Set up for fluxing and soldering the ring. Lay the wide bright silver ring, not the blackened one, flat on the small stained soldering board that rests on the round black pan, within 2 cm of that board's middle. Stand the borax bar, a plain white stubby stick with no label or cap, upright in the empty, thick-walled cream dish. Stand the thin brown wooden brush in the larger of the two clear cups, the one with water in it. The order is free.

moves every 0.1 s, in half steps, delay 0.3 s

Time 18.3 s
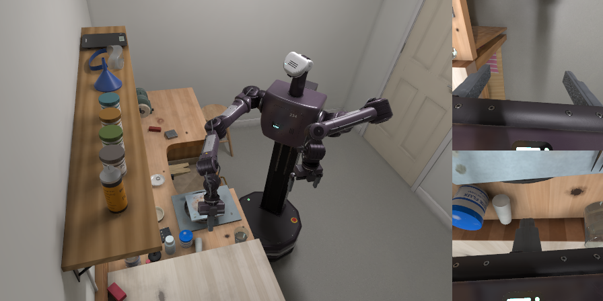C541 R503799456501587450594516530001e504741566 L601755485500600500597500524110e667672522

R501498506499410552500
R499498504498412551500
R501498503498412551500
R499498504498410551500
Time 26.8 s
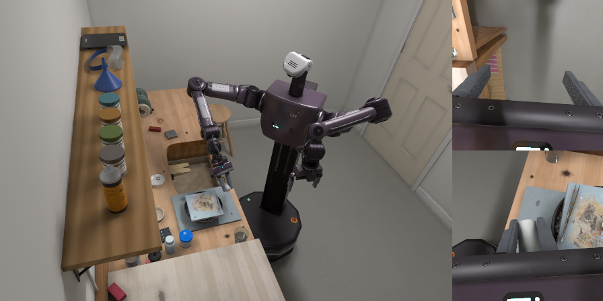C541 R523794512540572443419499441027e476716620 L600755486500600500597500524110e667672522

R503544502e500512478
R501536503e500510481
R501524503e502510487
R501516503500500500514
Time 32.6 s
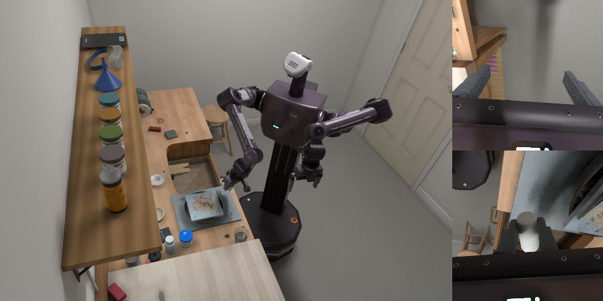C541 R523798521478594527422500437028e517695564 L601756485500600500597500524110e667672523

hold
hold
R498498506
R497500505
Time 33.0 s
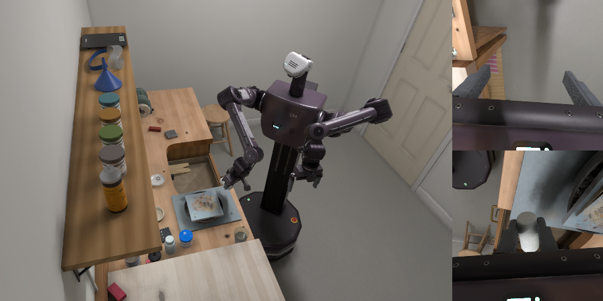C541 R523797521478594527422500437028e517694565 L601756485500600500597500524110e667672522

hold
hold
R501498503
R499496502498500499500
R488484497489504498500
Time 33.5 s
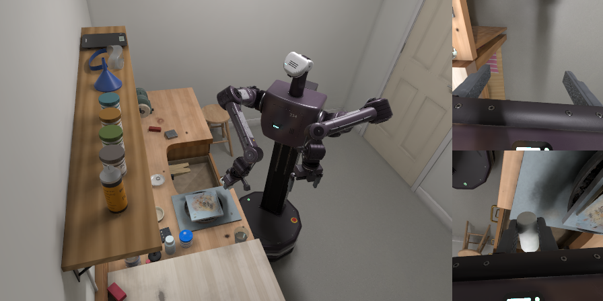C541 R522797521478594527422500437028e517694565 L601755485500600500597500524110e667672522

R473472490482508495500
R458470484476510494500
R448472480471512493500
R445476478468514494500
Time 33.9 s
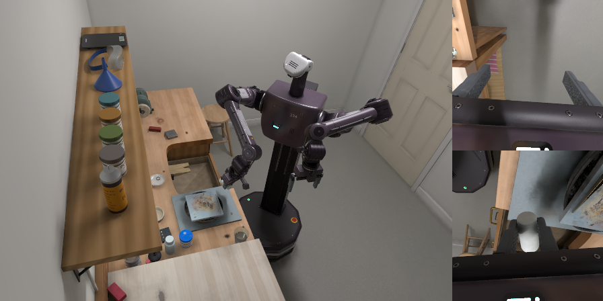C541 R521795520480595522421497439028e515693567 L601756485500600500597500524110e667672522

R444480475467514492500e439510556
R443482474467514492500e437524557
R440484475468514494500e439536556
R441488473468514494500e446540553
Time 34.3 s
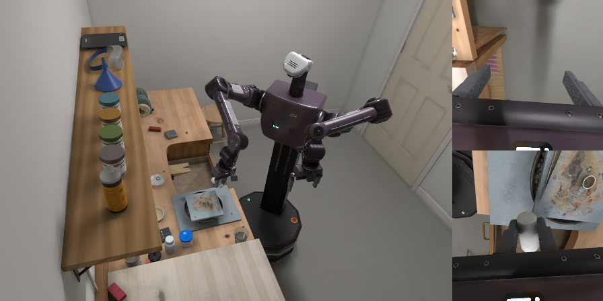C541 R509790515486599502415489448028e503691578 L600755485500600500597500524110e667672522

R440490475468514494500
R438490474467514492500
R440492475467514492500
R440492475467514492500
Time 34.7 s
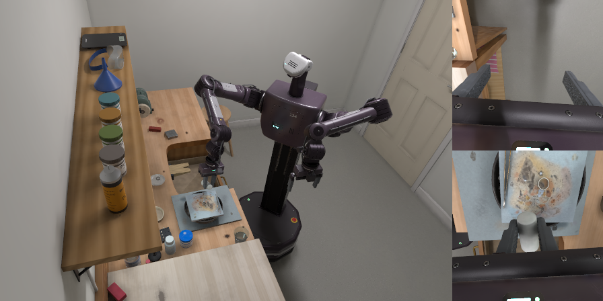C541 R496787508491597480409483461028e490697592 L600755485500600500597500524110e667672522

R439494472468514494500
R438496474468514494500
R441496473467512492500
R441496473467512492500
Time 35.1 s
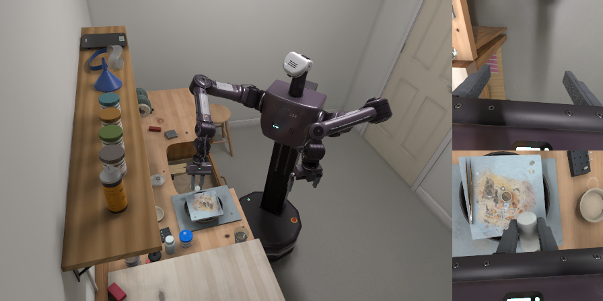C541 R482785502493590457405481476028e482703604 L600755486500600500597500524110e667672522

R440498475467514492500
R440500475467514492500
R440502475468514494500
R440504475468514494500
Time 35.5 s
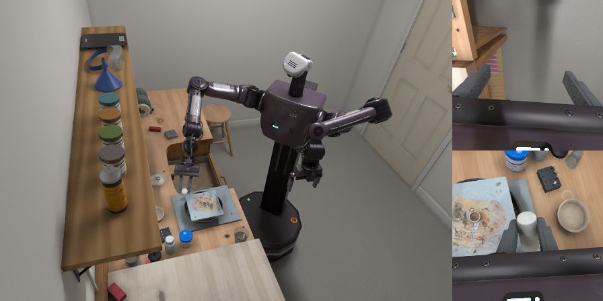C541 R468785496492577437402482490028e478711612 L600755486500600500597500524110e667672522

R442506476467514492500
R443508477466514494500
R443510477466514494500e500534481
R445516478467514492500e501538472
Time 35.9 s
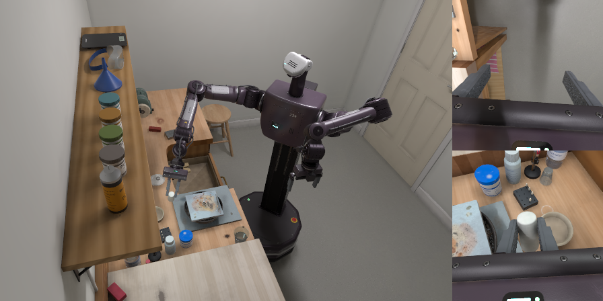C541 R454786490488561422401487505028e476719616 L600755486500600500597500524110e667672522

R451520480468512494500
R462524485474510495500
R474522488479508496500
R490512493488504497500
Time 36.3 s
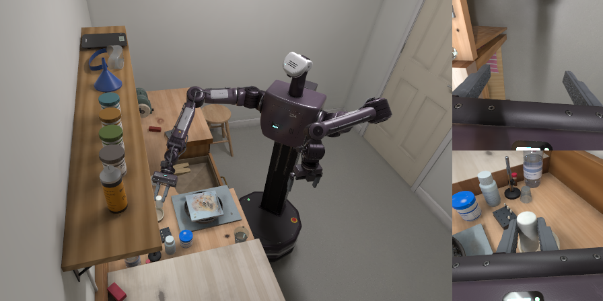C541 R440790486482541411402495518028e476727614 L600755486500600500597500524110e667673523

R501502498496502499500
hold
hold
hold
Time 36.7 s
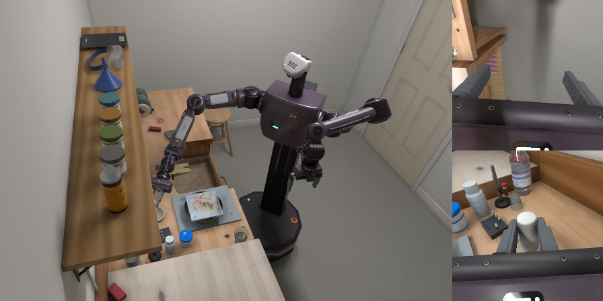C541 R435794483478530407403501523028e477735610 L600755485500600500597500524110e667673523

hold
R503496499
R506496499
R506494499
hold
